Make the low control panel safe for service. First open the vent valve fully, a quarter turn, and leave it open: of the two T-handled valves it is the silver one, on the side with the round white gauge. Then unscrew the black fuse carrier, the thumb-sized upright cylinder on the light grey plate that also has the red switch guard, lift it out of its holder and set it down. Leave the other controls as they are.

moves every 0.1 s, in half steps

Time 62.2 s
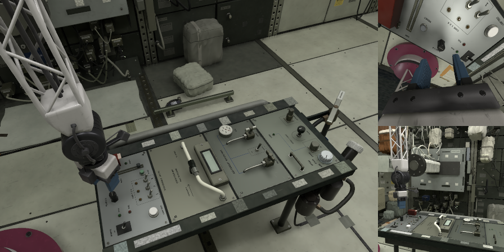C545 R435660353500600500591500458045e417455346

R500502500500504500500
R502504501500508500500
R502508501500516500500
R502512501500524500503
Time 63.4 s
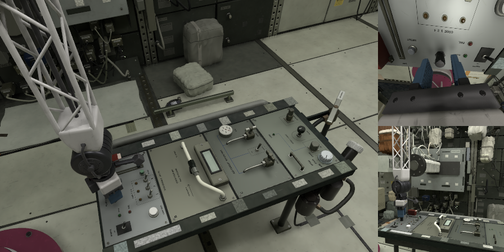C545 R436675353500600500559500419039e426468349

R500528500501506498497
R498520499
R501512498
R503508500500500500500
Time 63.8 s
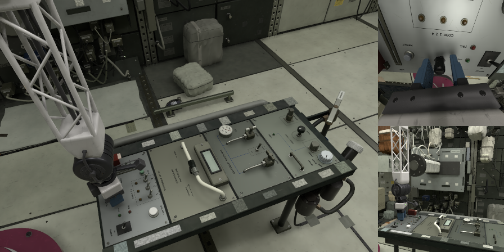C545 R436679352500600500557500418036e423473347

hold
hold
hold
R499498502500500500496
R497496503500500500491
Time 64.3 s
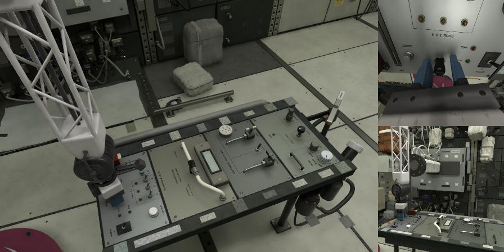C545 R436679352500600500557500418036e423474348

R497496500
R497496500
hold
hold
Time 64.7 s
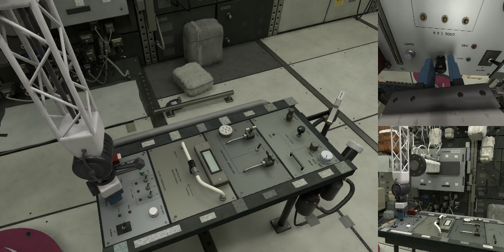C545 R436678353500600500557500418027e423473348

R500500500500500500473
hold
hold
hold
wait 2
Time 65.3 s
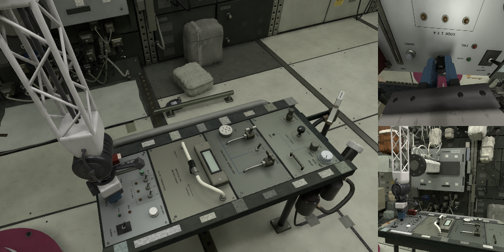C545 R436678353500600500557500418018e423473348

R501500498500494500500
R501500498500484500500
R501500498498460499500e524498509
R501502498498436499500
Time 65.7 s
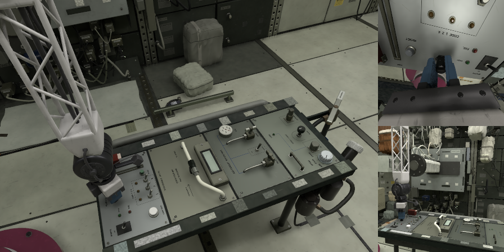C545 R436678353500600500568500427018e423473348

R501502498500418500500e532500511
R501502498500410500500e535500511
R501502498500406500500e534500510
R503502497500404500500e520502507
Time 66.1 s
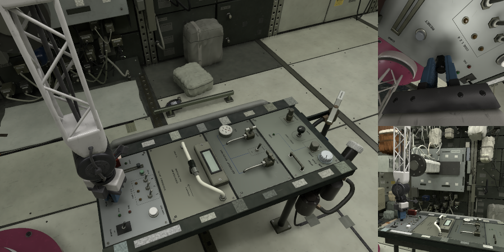C545 R435678353500600500599500490018e430472351

R503502497498402499500e515502504
R503502497498402499500e510502503
R503502497497406500500
R503502497498420499500e509502502
